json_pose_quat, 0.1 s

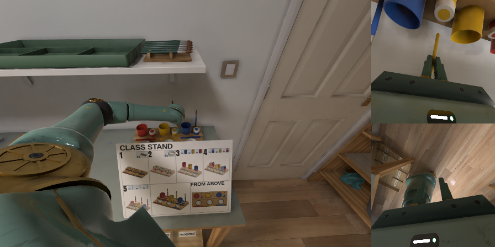R 361 -271 142, 5 0 -100, 0 -100 0, 30. L 565 549 156, 52 62 -59, -76 64 0, 8. Base. Head 41 39. Camera 116 57 629, 58 51 -63, 66 -75 0
{"right": {"position": [0.361, -0.271, 0.142], "rotation": [0.001, 1.000, 0.001, 0.025], "gripper": 0.030}, "left": {"position": [0.565, 0.549, 0.156], "rotation": [0.410, -0.376, 0.809, 0.190], "gripper": 0.008}, "base": [0.000, 0.000, 0.000], "head": [0.722, 0.680]}

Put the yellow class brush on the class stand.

{"right": {"position": [0.361, -0.271, 0.143]}, "left": {"position": [0.572, 0.551, 0.142], "rotation": [0.410, -0.374, 0.810, 0.189], "gripper": 0.000}}
